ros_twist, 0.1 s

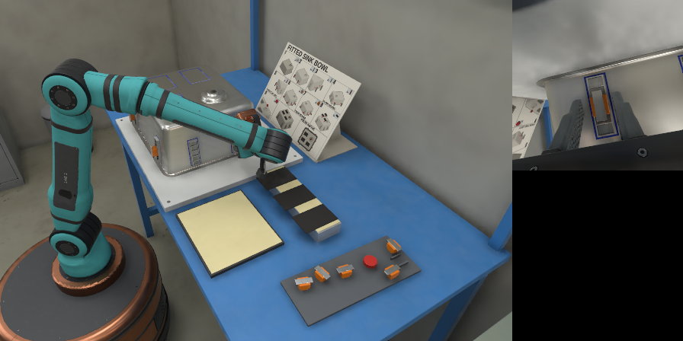R 567 -334 64, 21 83 -52, -97 25 0, 36. Base. Camera -126 -1105 794, 55 56 -63, 71 -70 0

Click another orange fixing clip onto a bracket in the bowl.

twist: {linear: {x: -0.026, y: -0.071, z: 0.044}, angular: {x: -0.05, y: 0.01, z: 0.00}}
gripper: {position: 0.039}
cmd_vel: {linear: {x: 0.000, y: 0.000}, angular: {z: 0.00}}
